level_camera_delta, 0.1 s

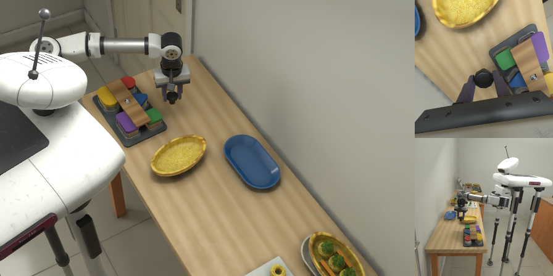R -59 1285 1165, 0 100 0, -97 0 -24, 38. Base. Camera 1418, 4 79 61, 100 -5 0

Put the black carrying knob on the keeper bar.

R474500505499481500491 B500500500
